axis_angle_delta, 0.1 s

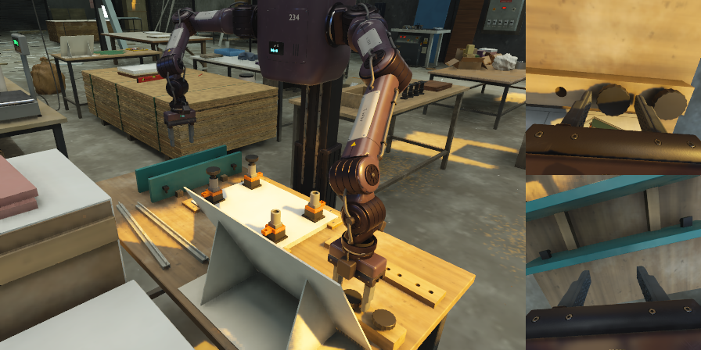R 303 -359 150, 0 0 -100, 96 -27 0, 67. L 531 498 55, 0 0 -100, 13 99 0, 62. Base. Camera 1128 744 625, -70 -58 -42, -65 76 1

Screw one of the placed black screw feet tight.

right position: 0.1 0.0 0.0; rotation: 0.52 -0.85 0.11 0.1; gripper: 6.2
left position: 0.0 0.0 0.0; rotation: -0.08 1.00 -0.05 0.1; gripper: 2.2
base: 0.0 0.0 0.0
